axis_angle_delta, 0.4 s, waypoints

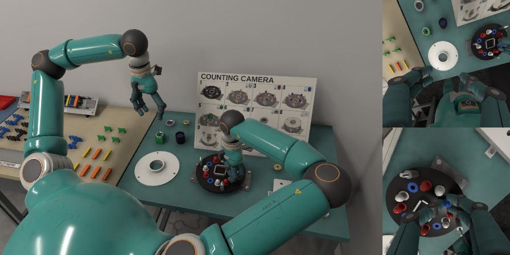R 475 -120 49, 1 0 -100, -52 -85 -1, 2, tips 0 -11 144, 12 8 146, -12 8 146. L 415 141 261, 0 0 -100, 0 -100 0, 52, tips 0 35 146, 12 -34 147, -12 -34 147. Base. Camera -59 -406 789, 59 48 -65, 57 -82 -9

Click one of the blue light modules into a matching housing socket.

right position: -0.2 -0.2 -1.1; rotation: -0.46 0.89 0.00 0.5; gripper: 0.0; thumb: 0.0 1.5 -0.7; index: 0.0 -1.2 -0.5; middle: 0.0 -1.2 -0.5
left position: 0.1 0.0 0.0; gripper: 5.2; thumb: 0.0 0.0 0.0; index: 0.0 0.0 0.0; middle: 0.0 0.0 0.0
